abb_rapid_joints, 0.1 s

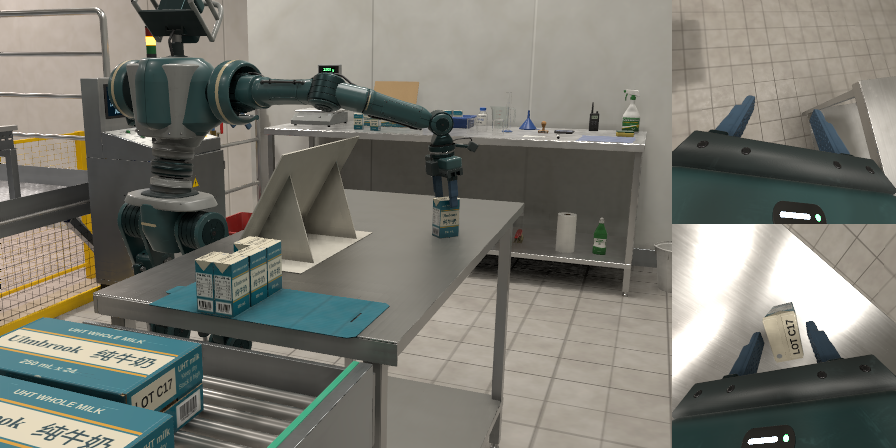R joints 67 99 -92 51 -69 66 -19, 217 -789 99, 12 -7 -99, -53 -85 0, 60. L joints 61 48 -53 127 48 -91 -126, 488 169 230, 63 -11 -77, -17 -99 0, 78. Torso joints 497. Base. Camera -1503 -1593 471, 81 54 -23, 56 -83 0
T_ROB_R: MoveAbsJ [67.1,99.0,-91.7,51.2,-68.6,66.1,-19.3], vmax, fine, tool0;
T_ROB_R: g_MoveTo 60.1;
T_ROB_L: MoveAbsJ [60.8,47.7,-52.8,126.8,48.3,-91.1,-126.1], vmax, fine, tool0;
T_ROB_L: g_MoveTo 77.9;
Set_torso [497.4];
Set_base [0.0,0.0,0.0];

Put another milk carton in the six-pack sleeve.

T_ROB_R: MoveAbsJ [66.7,98.0,-93.0,49.7,-67.1,65.2,-20.2], vmax, fine, tool0;
T_ROB_R: g_MoveTo 58.1;
T_ROB_L: MoveAbsJ [60.8,47.8,-52.8,126.8,48.3,-91.0,-126.1], vmax, fine, tool0;
